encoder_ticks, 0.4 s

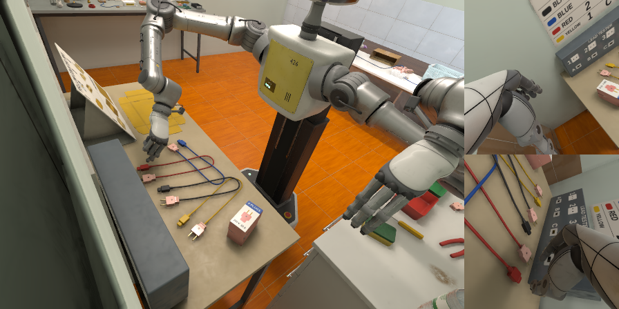R joints 87 51 -95 102 -130 29 -172, 650 -61 80, 55 -12 -83, 21 98 0, 23, tips 14 23 134, 17 78 135, 7 47 80, -11 44 71. L joints -12 80 52 129 89 -96 29, 413 532 344, 0 0 -100, -100 0 0, 104, tips 9 10 133, 25 -112 135, 6 -113 135, -11 -113 131. Torso joints 679. Base. Camera 834 571 686, -50 -54 -67, -81 57 14
3040,2630,963,3211,572,2377,88,23,14,23,134,17,78,135,7,47,80,-11,44,71,1916,2955,2639,3518,3058,959,2376,104,9,10,133,25,-112,135,6,-113,135,-11,-113,131,679,0,0,2048

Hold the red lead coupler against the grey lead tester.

3035,2613,930,3190,514,2348,141,23,14,23,134,16,79,135,7,47,81,-11,44,71,1913,2950,2635,3521,3053,962,2375,104,9,10,133,25,-112,135,6,-113,135,-11,-113,131,683,0,0,2048
